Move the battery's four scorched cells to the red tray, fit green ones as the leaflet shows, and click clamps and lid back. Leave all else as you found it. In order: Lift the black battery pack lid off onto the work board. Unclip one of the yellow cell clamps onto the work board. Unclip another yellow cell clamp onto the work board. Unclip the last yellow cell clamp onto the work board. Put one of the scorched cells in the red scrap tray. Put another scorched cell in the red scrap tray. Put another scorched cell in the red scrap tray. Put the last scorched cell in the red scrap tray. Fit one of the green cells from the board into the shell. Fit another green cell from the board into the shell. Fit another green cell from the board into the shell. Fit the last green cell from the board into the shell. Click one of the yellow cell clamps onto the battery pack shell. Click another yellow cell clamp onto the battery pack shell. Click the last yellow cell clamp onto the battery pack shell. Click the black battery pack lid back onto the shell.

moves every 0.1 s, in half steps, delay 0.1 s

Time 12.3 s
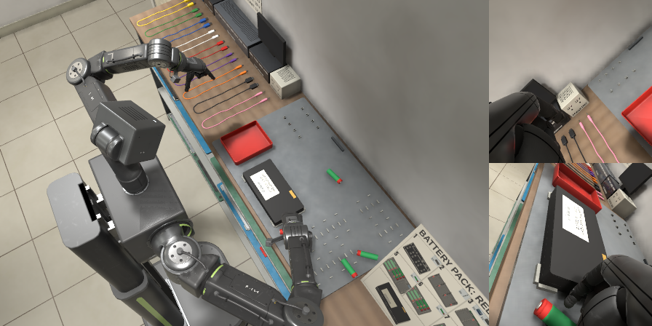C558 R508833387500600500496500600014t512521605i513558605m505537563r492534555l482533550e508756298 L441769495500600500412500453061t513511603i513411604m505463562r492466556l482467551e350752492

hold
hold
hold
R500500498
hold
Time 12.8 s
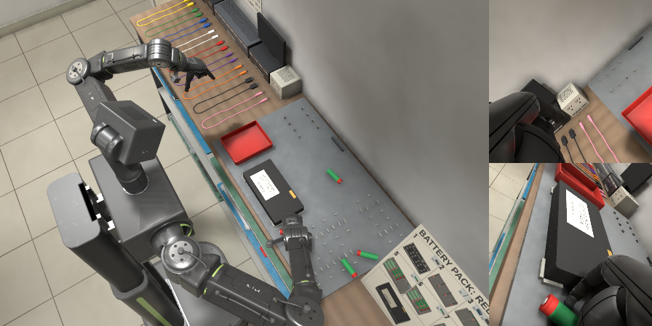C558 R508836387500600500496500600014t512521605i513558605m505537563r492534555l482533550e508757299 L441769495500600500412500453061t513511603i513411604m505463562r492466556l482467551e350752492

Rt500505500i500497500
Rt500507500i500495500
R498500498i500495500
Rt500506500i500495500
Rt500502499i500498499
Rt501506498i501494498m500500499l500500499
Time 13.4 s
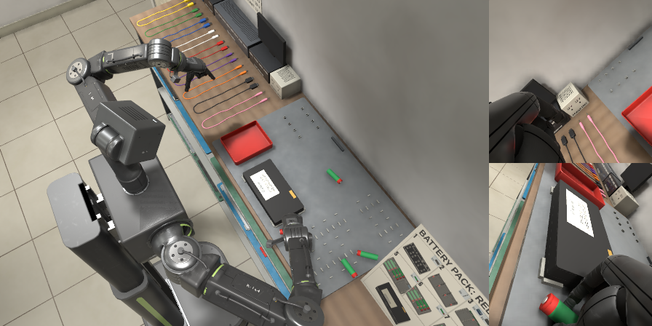C558 R508836387500600500496500600007t512526605i513554606m505537563r492534555l482533550e508757299 L441769495500600500412500453061t513511603i513411604m505463562r492466556l482467551e350752492

Rt501511496i502489496m500500497r500500498l500500498
Rt501513496i502488496l501500498
Rm500500497r500500497l501500498
Rm500500497l501501498
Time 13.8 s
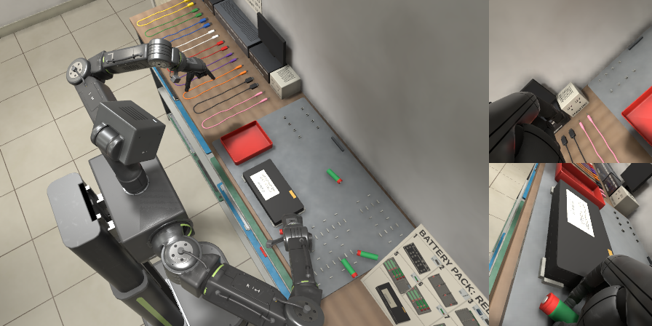C558 R508836387500600500496500600005t513527604i513553605m505537560r492533553l482533549e508757299 L441769495500600500412500453061t513511603i513411604m505463562r492466556l482467551e350752492

Rr500500498l501500498
Rm500500497r500500498l500500498
hold
R498496500m500500497r500500498l500500498
R498488500
R498474500m500500498r500501498l500501498
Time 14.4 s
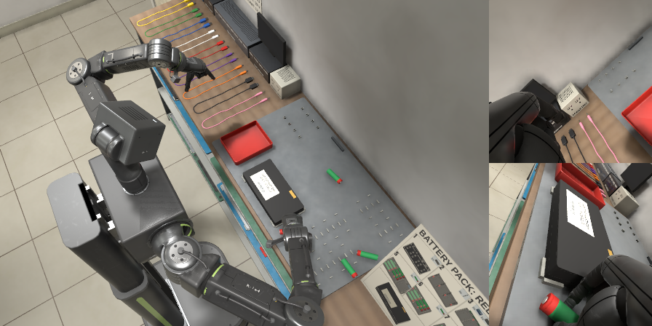C558 R508836387500600500496500600005t512527604i513553605m505537556r492533550l482533546e508757299 L441769495500600500412500453061t513511603i513411604m505463562r492466556l482467551e350752492

R498460498
R500452498m500501498
R498452498
R500464498r500501499l500501499
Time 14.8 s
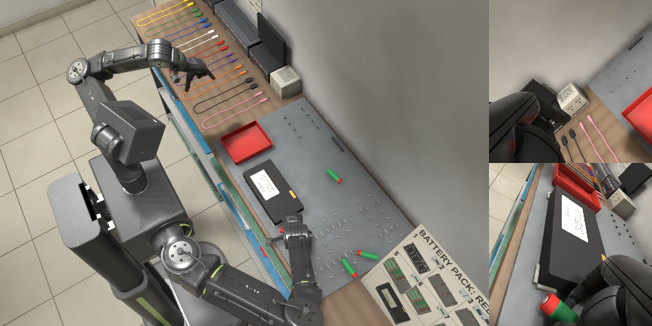C558 R508831387500600500496500600005t512527604i513553605m505537554r492534549l482534544e508755297 L441769495500600500412500453061t513511603i513411604m505463562r492466556l482467551e350752492

hold
hold
hold
Rt502512497r499501499
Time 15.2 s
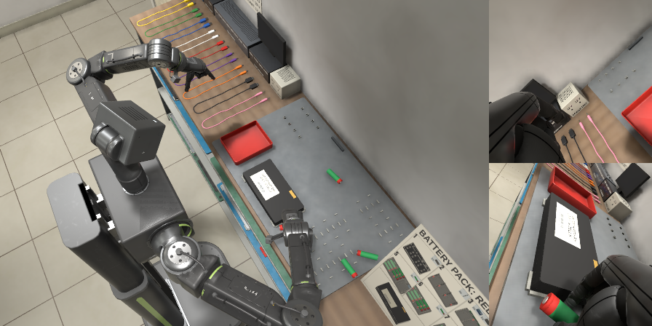C558 R508827387500600500496500600006t512527604i513553605m505538553r492535548l482535543e507754296 L441769495500600500412500453061t513511603i513411604m505463562r492466556l482467551e350752492

hold
R500496500
R502482506498504498500
R509468513494512496500
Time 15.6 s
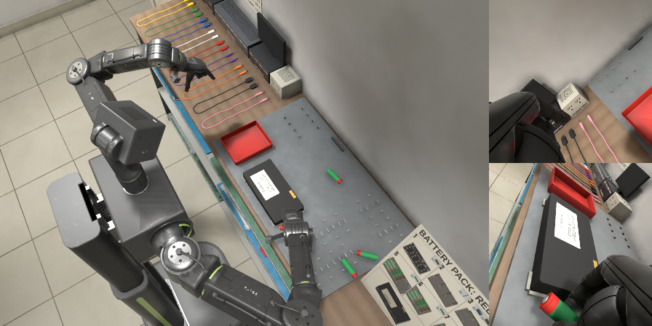C558 R508827387500600500496500600006t513527605i513553605m505538553r491536547l482535543e507754296 L441769495500600500412500453061t513511603i513411604m505463562r492466556l482467551e350752492

R525466534485528493500e523482542
R544472555477546492500e538480579
R566482579471564490500
R582490598471580492500
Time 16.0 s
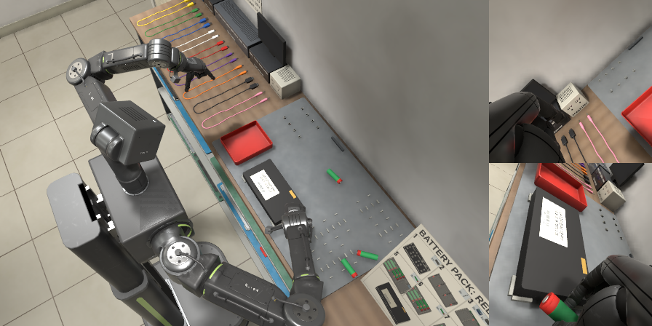C558 R511823391502600494507506600006t513527605i513553605m505538553r491536547l482535543e510751301 L441769494500600500412500453061t513511603i513411604m505463562r492466556l482467551e350752492

R593492609481590493500
R597494613496596494500
R595496609514596493500
R590502601525594490500e506530602
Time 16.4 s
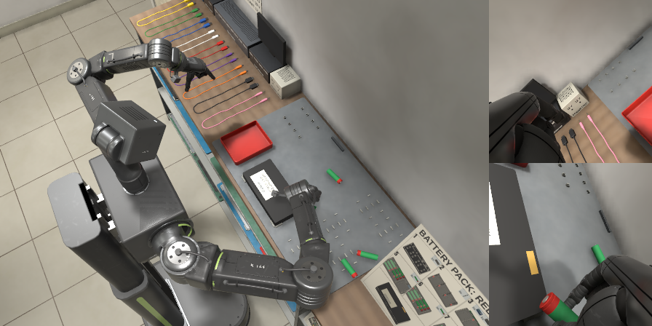C558 R525822406498598481549517585006t513527605i513553605m505538553r491536547l482535543e517751322 L441769495500600500412500453061t513511603i513411604m505463562r492466556l482467551e350752493

R577520586531580488500
R561540568527564486500
R537558543519542489500
R520566521
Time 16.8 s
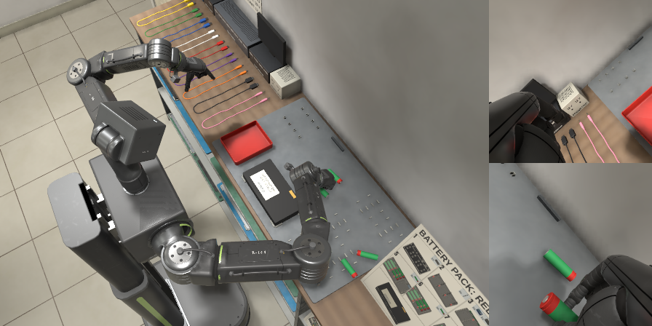C558 R538824421497600495582506557006t513527605i513553605m505538553r491536547l482535543e518757337 L441769495500600500412500453061t513511603i513411604m505463562r492466556l482467551e350752492

R506566506
R502558498
R500540496
R500522496502500498500
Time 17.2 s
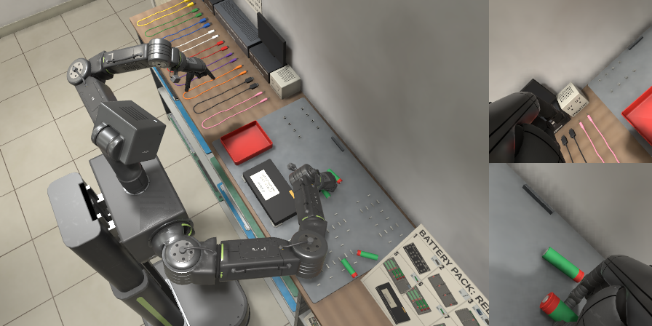C558 R540834424500600499588501548006t513527605i513553605m505538553r491536547l482535543e516764341 L441769495500600500412500453061t513511603i513411604m505463562r492466556l482467551e350752492

hold
hold
hold
hold
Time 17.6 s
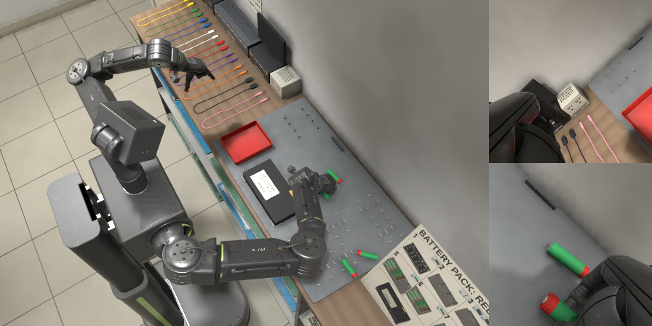C558 R540836424501600500588499548006t513527605i513553605m505538553r491536547l482535543e516766342 L441769495500600500412500453061t513511603i513411604m505463562r492466556l482467551e350752492

hold
L500500500500498500500
L500504502500496498500
L502508504498494498500
L505512508498490496500
L507516510496488496500e502514500
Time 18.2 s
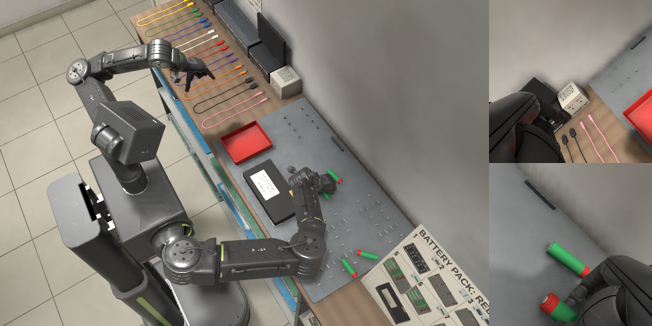C558 R540836424501600500588499548006t513527605i513553605m505538553r491536547l482535543e516766342 L441770495501600499413500451061t513511603i513411604m505463562r492466556l482467551e350752492

L509522513496484494500e504520502
L511526515495482492500e502522500
L513534517493480490500e506528500
L515538517493478488500e502528498
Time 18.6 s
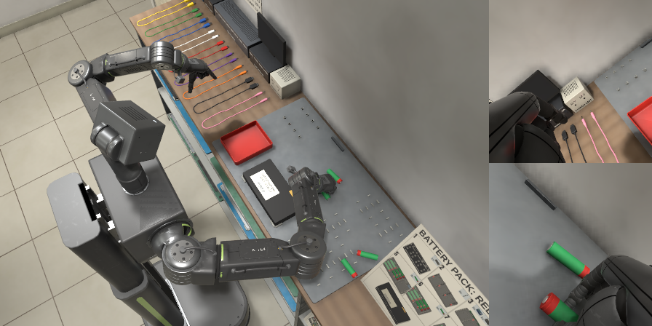C558 R540836424501600500588499548006t513527605i513553605m505538553r491536547l482535543e516766342 L442774498504600497417501444061t513511603i513411604m505463562r492466556l482467551e350755492

L519542517493478488500e506530500
L523546514493476488500e508534501
L529550510491476487500e514538503
L535554505491476485500e516544503
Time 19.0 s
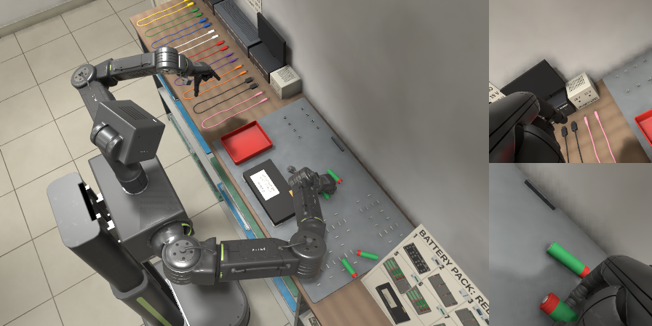C558 R540836424501600500588499548006t513527605i513553605m505538553r491536547l482535543e516765342 L446780501510599493425503434061t513511603i513411604m505463562r492466556l482467550e351759492

L540558501491478483500e520544502
L548558494491480483500e529544506
L553560486491482483500e533544508
L560558477491484481500e541544509
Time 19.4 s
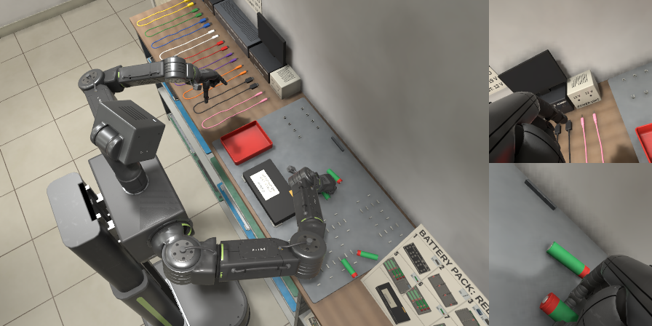C558 R540836424501600500588499548006t513527605i513553605m505538553r491536547l482535543e516765342 L452790501520598490434505425061t513511603i513411604m505463562r492466556l482467550e354766493

L566558469491488481500e545544509
L571554458492492479500e549544508
Rt501512496 L574552450494496478500e555538510
L578548440494498478500e559532514
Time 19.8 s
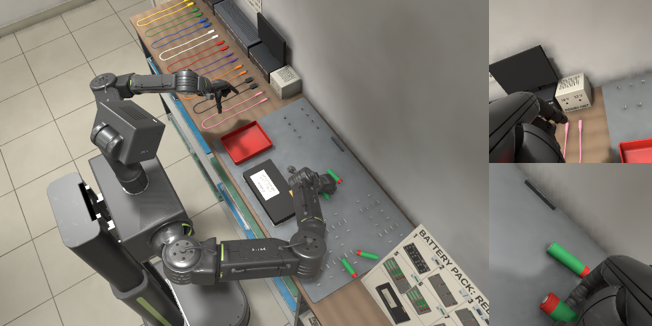C558 R540836424501600500588499548006t513527605i513553605m505538553r491536547l482535543e516765342 L463799496530595487440508421061t513511603i513411604m505463562r492466556l482467550e360772494

L579542434496502478500e563524515
L577538426498506478500e569516515
L572534422500510480500e567508517
L566530419500512480500e567500517
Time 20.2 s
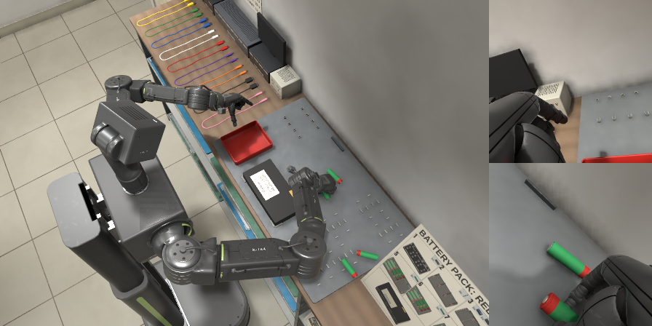C558 R540836424501600500588499548006t513527605i513553605m505538553r491536547l482535543e516765342 L475806487540590485440513421061t513511603i513411604m505463562r492466556l482467550e370777496

L560528417503516482500e567494517
L552526418503518482500e565486517
L542524421505520484500e563480515
L534524425505520486500e559476516
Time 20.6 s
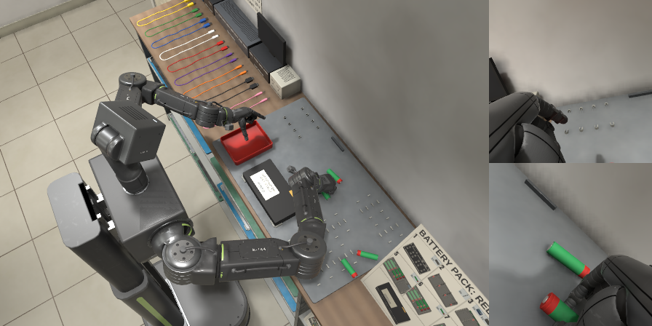C558 R540836424501600500588499548006t513527604i513553605m505538553r491536547l482535543e516765342 L485810474547586483436520426061t513511603i513411604m505463562r492466556l482467550e380776499

L525524434507522487500e555470514
L518524440507522489500e551466514
L508524449509522491500e545462513
L503524458510520495500e543462511
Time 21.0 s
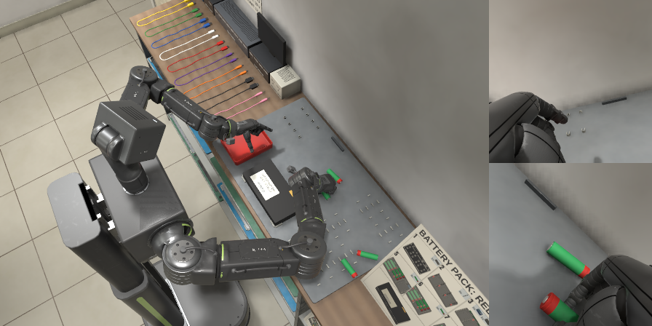C558 R540836424501600500588499548006t513527604i513553605m505538553r491536547l482535543e516765342 L489814464551584480430528434061t513511603i513411604m505463562r492466556l482467550e389773501

L497524466508518495500e537460509
L494522474508518497500e533460508
L489520483508516499500e529460506
L487518487508514499500e523464506
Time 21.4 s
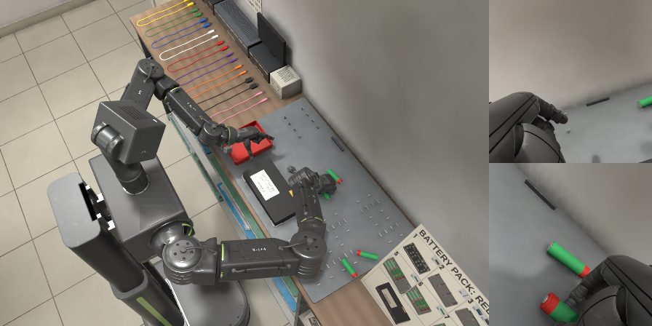C558 R540836424501600500588499548006t513527604i513553605m505538553r491536547l482535543e516765342 L489817459552583479425533443061t513511603i513411604m505463562r492466556l482467550e395767502

L487516493508512499500e518468505
L488514495506510500500e516472503
L490512497504508502500e512476503
L490508499504506502500e510480501
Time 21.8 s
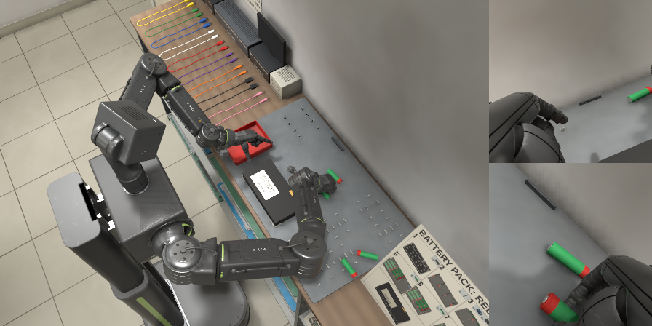C558 R540836424501600500588499548006t513527604i513553605m505538553r491536547l482535543e516765342 L487820458551584479421535449061t513511603i513411604m505463562r492466556l482467550e398761503

L494506500e508486501
L496502500
hold
hold
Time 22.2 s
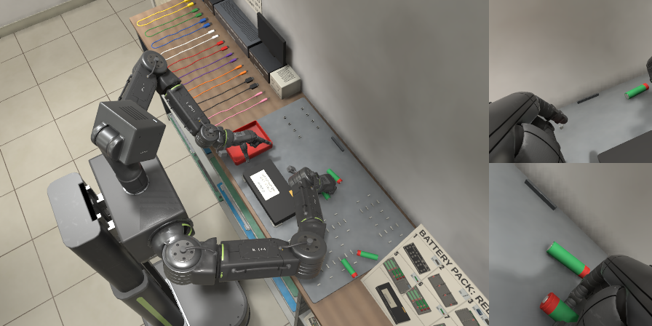C558 R540836424501600500588499548006t513527604i513553605m505538553r491536547l482535543e516765342 L486821458550584479420535451061t513511603i513411604m505463562r492466556l482467550e399759504

hold
hold
hold
L500498496
hold
hold
hold
R500498498
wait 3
